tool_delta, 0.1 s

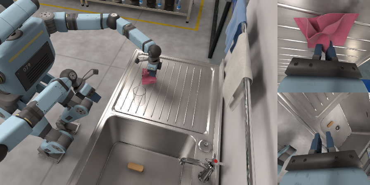R -211 796 634, 61 79 -7, 57 -50 -65, 17. L 93 898 917, 0 100 0, 29 0 96, 14. Camera 1831, 0 76 65, 100 0 0

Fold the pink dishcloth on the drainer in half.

R500500500 L499500513500500500493
